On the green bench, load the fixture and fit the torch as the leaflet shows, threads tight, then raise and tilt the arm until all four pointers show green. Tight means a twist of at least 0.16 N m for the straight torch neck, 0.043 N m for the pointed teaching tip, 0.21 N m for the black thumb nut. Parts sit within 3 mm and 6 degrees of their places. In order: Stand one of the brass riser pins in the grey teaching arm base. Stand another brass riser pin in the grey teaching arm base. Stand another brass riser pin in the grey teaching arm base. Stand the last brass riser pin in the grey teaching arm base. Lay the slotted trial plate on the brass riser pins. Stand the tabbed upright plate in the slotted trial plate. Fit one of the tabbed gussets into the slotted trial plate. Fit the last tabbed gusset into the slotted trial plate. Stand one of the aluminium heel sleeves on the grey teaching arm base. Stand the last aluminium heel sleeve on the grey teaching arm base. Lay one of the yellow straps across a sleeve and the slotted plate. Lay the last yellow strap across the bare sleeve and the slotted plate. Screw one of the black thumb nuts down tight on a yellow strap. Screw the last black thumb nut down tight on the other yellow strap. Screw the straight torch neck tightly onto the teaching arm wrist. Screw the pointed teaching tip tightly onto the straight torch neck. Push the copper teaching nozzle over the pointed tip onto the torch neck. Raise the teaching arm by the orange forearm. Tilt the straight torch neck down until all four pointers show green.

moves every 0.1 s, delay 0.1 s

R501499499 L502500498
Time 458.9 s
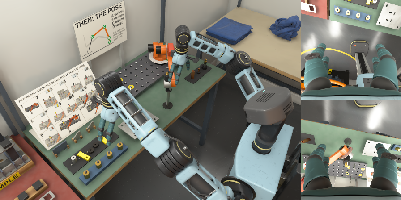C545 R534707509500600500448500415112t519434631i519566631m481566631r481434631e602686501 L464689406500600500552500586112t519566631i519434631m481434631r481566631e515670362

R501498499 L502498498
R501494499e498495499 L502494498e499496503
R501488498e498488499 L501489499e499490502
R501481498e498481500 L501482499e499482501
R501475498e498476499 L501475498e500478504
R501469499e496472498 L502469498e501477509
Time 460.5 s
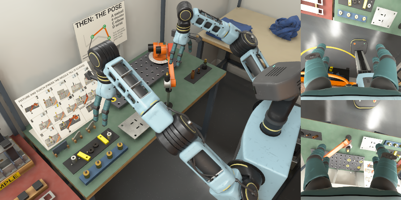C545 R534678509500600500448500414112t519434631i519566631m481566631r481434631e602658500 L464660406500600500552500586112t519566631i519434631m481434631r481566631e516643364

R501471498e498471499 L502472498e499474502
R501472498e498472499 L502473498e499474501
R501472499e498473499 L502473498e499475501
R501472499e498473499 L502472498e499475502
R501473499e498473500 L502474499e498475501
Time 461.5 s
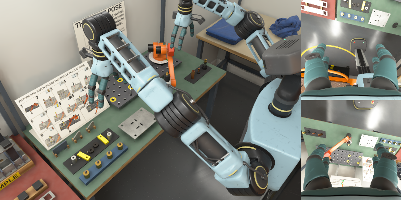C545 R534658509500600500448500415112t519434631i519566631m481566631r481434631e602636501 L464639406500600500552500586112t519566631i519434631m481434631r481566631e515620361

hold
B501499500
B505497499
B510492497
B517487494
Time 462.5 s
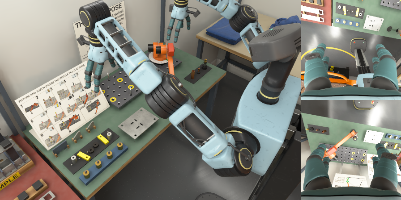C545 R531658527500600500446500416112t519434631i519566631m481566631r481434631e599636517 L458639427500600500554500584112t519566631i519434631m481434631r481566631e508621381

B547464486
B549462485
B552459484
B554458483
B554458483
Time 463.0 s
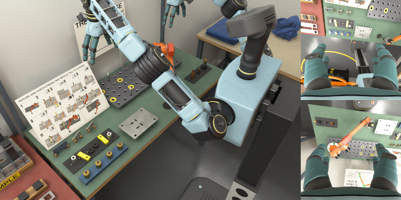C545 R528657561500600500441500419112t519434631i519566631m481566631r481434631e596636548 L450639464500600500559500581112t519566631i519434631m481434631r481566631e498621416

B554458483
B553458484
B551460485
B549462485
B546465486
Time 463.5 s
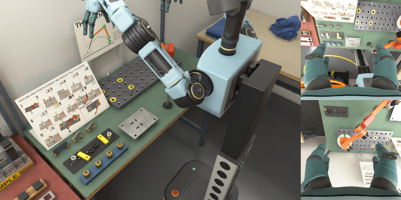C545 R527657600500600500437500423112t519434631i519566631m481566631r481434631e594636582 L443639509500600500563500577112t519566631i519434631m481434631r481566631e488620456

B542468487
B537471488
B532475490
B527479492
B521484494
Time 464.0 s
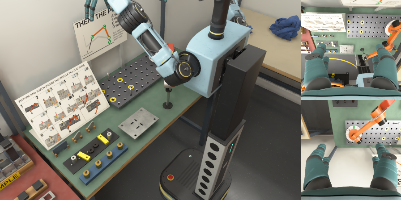C545 R527658629500600500433500426112t519434631i519566631m481566631r481434631e594636608 L440639542500600500567500574112t519566631i519434631m481434631r481566631e482620487

B514489496
B508494498
hold
hold
hold
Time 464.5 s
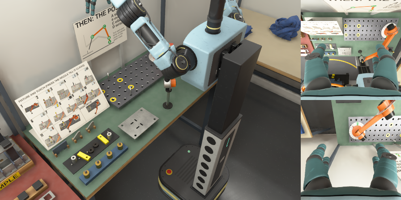C545 R528657638500600500432500427112t519434631i519566631m481566631r481434631e593636616 L439639552500600500568500573112t519566631i519434631m481434631r481566631e480620497

hold
hold
hold
hold
hold
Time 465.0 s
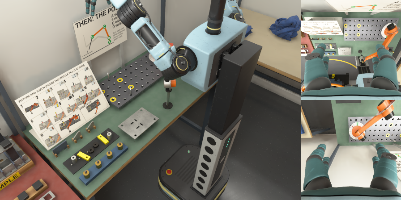C545 R528657638500600500432500427112t519434631i519566631m481566631r481434631e593636616 L439639551500600500568500573112t519566631i519434631m481434631r481566631e480620497

hold
L503511486499501500500t500489500i500511500m500511500r500489500
L504524475499502499500t500488500i500512500m500512500r500488500
L506538461498502499500t500489500i500511500m500511500r500489500
L508546452498503498500t500489499i500511499m500511499r500489499
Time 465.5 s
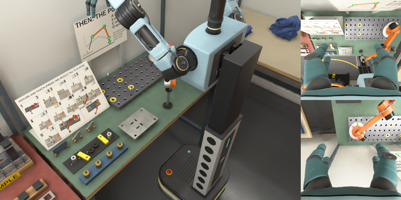C545 R528657638500600500432500427112t519434631i519566631m481566631r481434631e593636616 L439642548500600499568501573100t519558632i519441632m481441632r481559632e478619490

R500499497 L510550448498503497500t500489500i500511500m500511500r500489500
L511552448498504497500t500488500i500511500m500511500r500489500
L510552449498504497500t500488500i500512500m500512500r500488500
L510553450497504497500t500488500i500512500m500512500r500488500e484535446
L510552449497503497500t500488500i500511500m500511500r500489500e485541449
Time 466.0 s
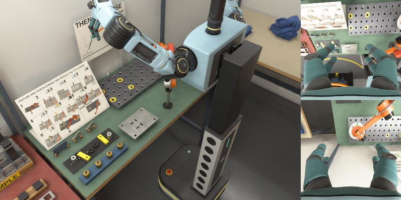C545 R528657637500600500432500427112t519434631i519566631m481566631r481434631e593636616 L443663528502600496572501569069t519541631i519456631m481456631r481544631e470622460

L509552449497503497500t500493500i500512500m500512500r500488500e489544452
L509552448497503497500t500495500i500505500m500505500r500495500e493548454
L509552448497503497500t500496500i500505500m500505500r500495500e498551456
L510552448496503497500i500504499m500504499r500496499e502555459
L509552449496504498500t500491498i500514497m500514497r500486497
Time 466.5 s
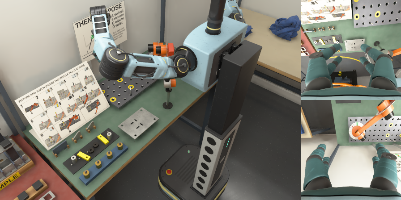C545 R527657637500600500432500427112t519434631i519566631m481566631r481434631e593636616 L447685507505600492575501566044t519529631i519469631m481469631r481531631e466642438

L509553449496504498500t500496499i500505499m500505499r500495499
L509553449497504498500t500501500i500500501m500500501r500500501
L510552449497503497500i500495501m500495501r500505501e527547465
L510552449496503497500r500504501e532539467
L510552448496503497500i500498500m500498500e537527468
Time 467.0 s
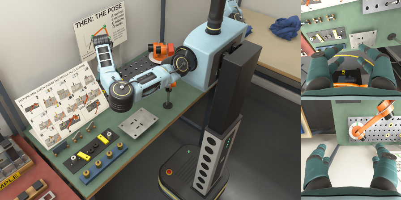C545 R527657637500600500432500427112t519434631i519566631m481566631r481434631e593636616 L450708485508599488579501561036t519526631i519474631m481474631r481526631e473665421

L509553448496503498500e538516471
L509552447496503498500
L509551447496503498500
L509551448496504498500
L509552450497504498500
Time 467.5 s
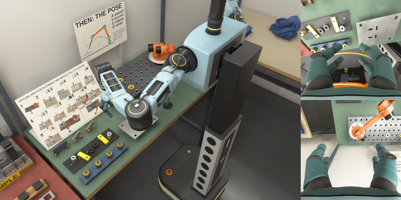C545 R527657637500600500432500427112t519434631i519566631m481566631r481434631e593636616 L454730464511598484582500558039t519527631i519472631m481472631r481527631e489674409

L508551458497503499500e522500490
L506549469498502499500e511500495
L504543482e498496500
L502535491e489493504
L502521497e491494503
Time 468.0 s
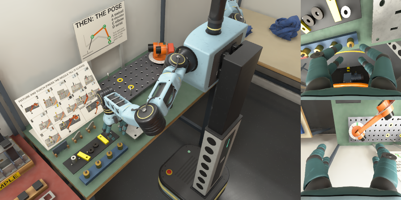C545 R528657637500600500432500427112t519434631i519566631m481566631r481434631e593636616 L456752448514597480584499554039t519527631i519472631m481472631r481528631e497674405

L501510499e494496502
L502502499
hold
hold
hold
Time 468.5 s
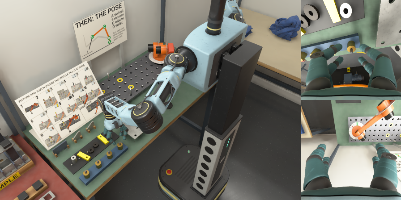C545 R527657637500600500432500427112t519434631i519566631m481566631r481434631e593636616 L456758447513597480584500554039t519527631i519472631m481472631r481528631e495672405

hold
hold
hold
L502499500
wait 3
L501511502
L501522503e481494509
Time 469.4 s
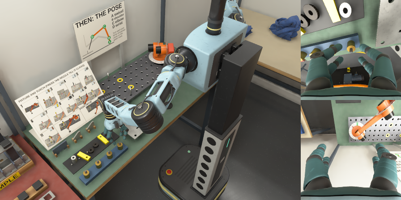C545 R527657637500600500432500427112t519434631i519566631m481566631r481434631e593636616 L457757447513597480584500554039t519527631i519472631m481472631r481528631e495672405

L501529503e475490512
L501528502e474490514
L501519500
L501509500
hold
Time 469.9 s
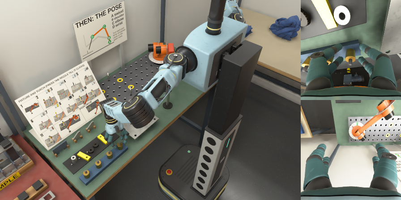C545 R527657637500600500432500427112t519434631i519566631m481566631r481434631e593636616 L456768448514597479584500554039t519527631i519472631m481472631r481528631e486669410

hold
hold
L501500500
hold
hold
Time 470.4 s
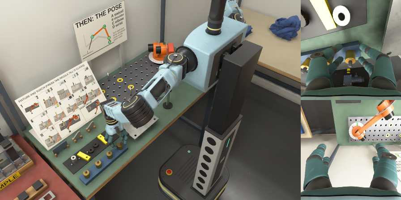C545 R527657637500600500432500427112t519434631i519566631m481566631r481434631e593636616 L456768448513597480584500554039t519527631i519472631m481472631r481528631e486669410

hold
hold
R513510497500497502500e520503504 Lt500488500i500511500m500511500r500488500
R525521494501495505500e541509508 Li500512500m500512500
R540534491501491507500e562521511 L500499500t500488500i500512500m500512500r500488500e495497502
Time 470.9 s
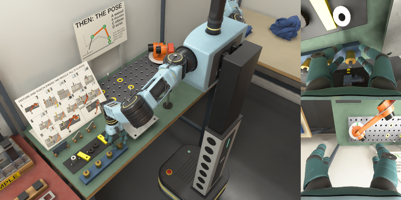C545 R529659637499600500433500426112t519434631i519566631m481566631r481434631e594636616 L456769448513597480584500554030t519522631i519476631m481476631r481523631e486669410

R549541489501489509500e573531507 Lt500498499i500504499m500504499r500495499
R554546487501488510500 L501499501t500493496i500513494m500515493r500484493
R554548486502488510500 Lt500486492i500524487m500528486r500471485
R554548485502488510500 Lt500481490i500530482m500536480r500464479
R554548485502487510500 L500496500i500522486m500536479r500464478
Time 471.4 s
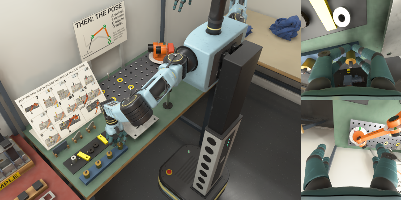C545 R548677632485599503446494416112t519434631i519566631m481566631r481434631e624649618 L456769448513597480584500554000t519508626i519496625m481481631r481518631e485668411

R554548486503487510500 L501483500i500517489
R555549486503487509500 L501468503500502500500
R555549486504488509500 L500460519500508501500
R554548486504488509500 L499462538501515501500
R553548486505488510500 L497471557502521500500
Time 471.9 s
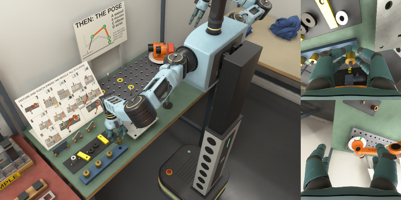C545 R571698626470595504464493407112t519434631i519566631m481566631r481434631e653667602 L456759452512597480587500550000t519507626i519497624m481481631r481518631e489668408

R552548487505489509500e538535419 L496479568502525500500
R552548487506489509500 L495485573502527500500
R551548487506489509500 L496487573502527500500
R547549487506490508500e512506425 L496488574502527500500
R541549489505492507500e508488443 L497489573502528501500
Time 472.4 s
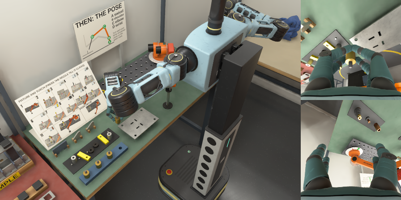C545 R592718621455589506481497402112t519434631i519566631m481566631r481434631e669682568 L454750480504598479599500515000t519507626i519497624m481481631r481518631e473668421

R529543492504494504500e506476468 L497491574502528501500
R517535496e505476487 L496492575501528501500e469496567
R508522499e503484498 L496494575500528501500e475496570
L496496575500528501500e481496573
Re500497502 L496498574499528501500e488499572
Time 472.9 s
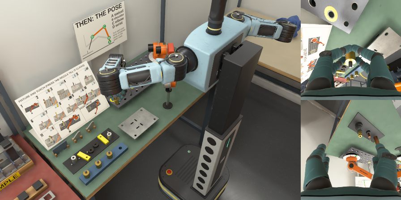C545 R601734619450586506488500401112t519434631i519566631m481566631r481434631e672675553 L452747512494598480597500474000t519507626i519497624m481481631r481518631e457667448

L495498573499528501500
L490499572499527501500
L482501567499525501500
L464503551499520502500
L448506534500513502500
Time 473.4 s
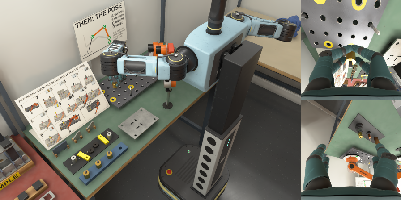C545 R602734619451587506488500401112t519434631i519566631m481566631r481434631e672675553 L447748543486597481579499439000t519507626i519497624m481481631r481518631e456668479

R500499498 L442514516
L447523505
L464528498501501501500
L481528497
L493520497
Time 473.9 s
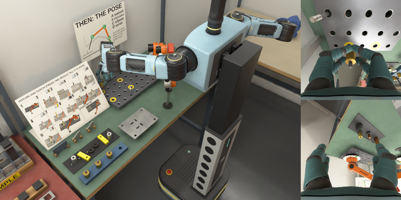C545 R601734619451587506488500401112t519434631i519566631m481566631r481434631e672675553 L428756550485597482574499433000t519507626i519497624m481481631r481518631e460674492

hold
hold
L499500497
hold
hold
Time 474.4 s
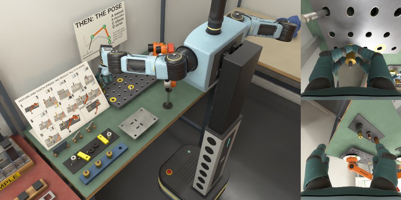C545 R601734619450587506488500401112t519434631i519566631m481566631r481434631e672675553 L427760550484597482574500432000t519507626i519497624m481481631r481518631e461677493

hold
hold
hold
hold
R500499498
hold
R501499498
R501499498
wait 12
L501500498501500500500
L501502498503500499500
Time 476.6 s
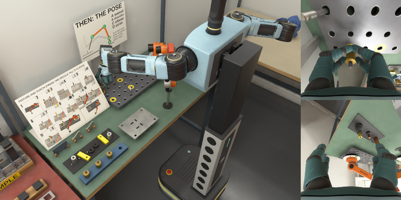C545 R601734619450587506488500401112t519434631i519566631m481566631r481434631e672674553 L427760550484597482574500433000t519507626i519497624m481481631r481518631e461677493

L501503498503500498500
L500503498
L500503498
L500504499
L501505499
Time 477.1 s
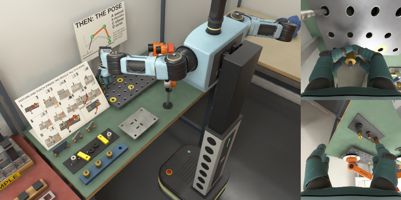C545 R601734619450587506488500401112t519434631i519566631m481566631r481434631e672674553 L427761549486598485574500433000t519507626i519497624m481481631r481518631e460678492

L501506499
L501506499
L501507499r500465479
L501507499
L501506498
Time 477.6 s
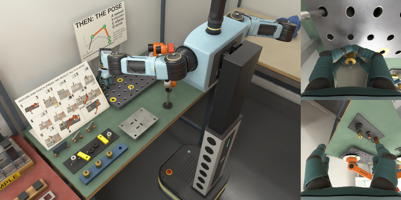C545 R601734619451587506488500401112t519434631i519566631m481566631r481434631e672674553 L427764549485598485574501432000t519507626i519497624m481481631r481518631e461679492

L501505498
L501503499
hold
hold
hold
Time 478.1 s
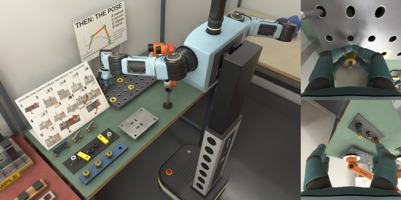C545 R601734619450587506488500401112t519434631i519566631m481566631r481434631e672674553 L426766549485598485574501433000t519507626i519497624m481481631r481518630e461680493

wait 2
Lt500492496i500513493m500532483r500469483
Lt500503501i500498501m500516493r500485493
Lt500516505i500481506m500498500r500504500
L502498499t500519504i500476506m500492500r500510500
L502484499t500516503m500491500r500511501
L506469498t500508501m500492500
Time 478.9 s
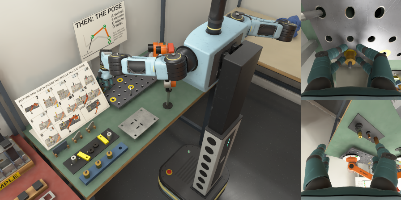C545 R601734619450587506488500401112t519434631i519566631m481566631r481434631e672674553 L427766549485598485574500432025t519522630i519481630m481476631r481523631e461680493

L524463498m500497501r500503501
L545468495500499500500
L558477484501494500500m500501500r500499500
L558484470502488500500
L543488451504480500500e490485448
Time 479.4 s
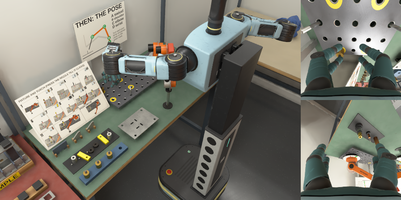C545 R602734619450587506488500401112t519434631i519566631m481566631r481434631e672674553 L441753547485598486576502435038t519527631i519473631m481472631r481528631e457673485

L525490436505473501500
L511492426506469500500
L505492422506467500500
L503493420506466500500
L502493421506466500500
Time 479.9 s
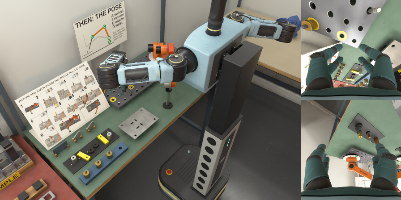C545 R601734619450587506488500401112t519434631i519566631m481566631r481434631e672675553 L450749520488599489595508470038t519527631i519473631m481472631r481528631e455668458

L502493422505465500500
L502494422505466500500e544498425
L502495421504466500500
L502497421504466499500
L502498421504465499500
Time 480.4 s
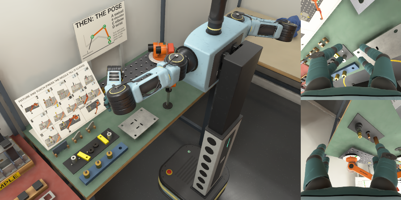C545 R601734618450587506488500401112t519434631i519566631m481566631r481434631e672674553 L451747487492599494598509519038t519527631i519473631m481472631r481528631e471668424

L501498421504465499500
L501498421503466499500e570500461
L501499422503466499500e567501471
L502500422503466498500e561502480
L502502423502466498500e554499486
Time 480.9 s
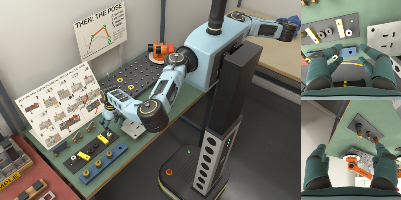C545 R602734618450587506488500401112t519434631i519566631m481566631r481434631e672674553 L451746454496600498576504565038t519527631i519473631m481472631r481528631e500668403

L501509430502469498500e540499492
L501517442501475498500e526502496
L500525462500483499500
L500527481
L500520493
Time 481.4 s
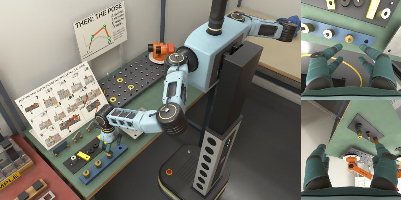C545 R602734618450587506488500401112t519434631i519566631m481566631r481434631e672675553 L452752429500600500547500588038t519527631i519473631m481472631r481528631e516668399

L500511499
L500503500500500500500
hold
hold
hold
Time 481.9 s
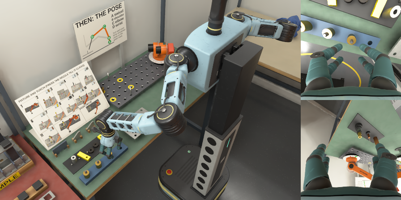C545 R602734618450587506488500401112t519434631i519566631m481566631r481434631e672674553 L452756428500600500546500589038t519527631i519473631m481472631r481528631e514669400

hold
hold
L500500501
L499500501
hold
L499500501
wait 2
L500512502
L499524502e489505502
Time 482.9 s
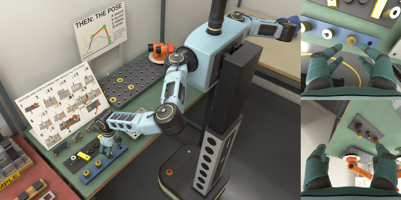C545 R602734618450587506488500401112t519434631i519566631m481566631r481434631e672674553 L451756429500600500546500589038t519527631i519473631m481472631r481528631e514669400

L499532502e486508503
L499530501e485509504
L500521501e492506502
hold
hold
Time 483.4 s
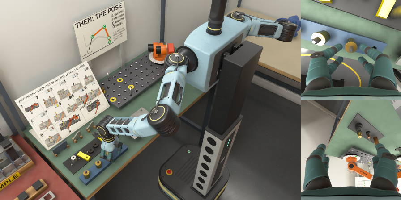C545 R601734618450587506488500401112t519434631i519566631m481566631r481434631e672674553 L451767429500600500546500589038t519527631i519473631m481472631r481528631e509671401

hold
hold
hold
hold
Lt500488500i500511500m500512500r500488500
hold
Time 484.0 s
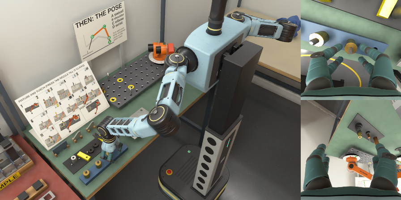C545 R602734618450587506488500401112t519434631i519566631m481566631r481434631e672675553 L451768429500600500546500589038t519527631i519473631m481472631r481527631e509672401

Lt500497500i500503500m500503500r500497500
Lt500494497i500511496m500510496r500489496
Lt500486494i500524490m500520491r500479490
Lt500478490i500534482m500532483r500468482
Lt500477489i500536480m500528484r500472483
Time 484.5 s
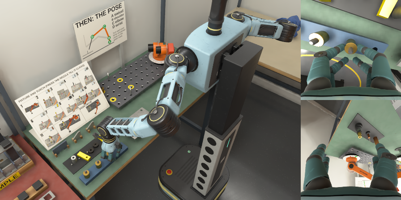C545 R602734618450587506488500401112t519434631i519566631m481566631r481434631e672675553 L451768429500600500546500589022t519519630i519481630m481491627r481508627e509672401

L500497501t500475488i500537479m500522487r500479487
L501484501t500476489i500536480m500521488
L501470504m500520488r500480488
L501463519500501500500
L501465538500502499500e495497501
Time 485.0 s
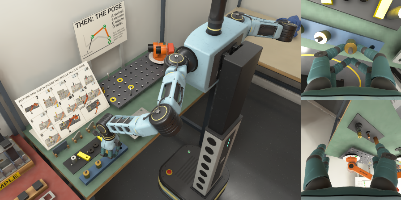C545 R601734618451587506488500401112t519434631i519566631m481566631r481434631e672675553 L451762430500600500546500589021t519518630i519481630m481495626r481505626e511670400

L500474556t500478490i500535481m500519488r500481488e481502504
L499483567500503500500e467505509
L499490572500503500500t500478491i500534482m500518489r500482489e456504514
L500493573500503500500e449501519
L501493573e445500525
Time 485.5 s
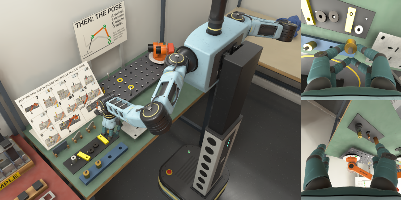C545 R602734618451587506488500401112t519434631i519566631m481566631r481434631e672674553 L451753455500600500549500587021t519518630i519481630m481495626r481505626e502670402

L501493573501502500500e444498530
L501493573501503500500t500479491i500533483m500517490r500483490
L501494573501503500500i500532483m500516490
L501494573501503500500t500480492i500532484m500516491r500484491
L501495573
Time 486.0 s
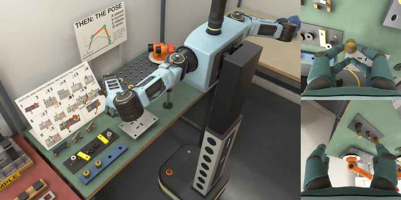C545 R601734618451587506488500401112t519434631i519566631m481566631r481434631e672674553 L451751485500600499552501585021t519518630i519481631m481495626r481505626e478669417

L501496573501502500500m500515491
L501496573501503500500
L501496574e469492569
L501497573501503500500t500481493i500531485m500515492r500485492e477493571
L501498573e484494571
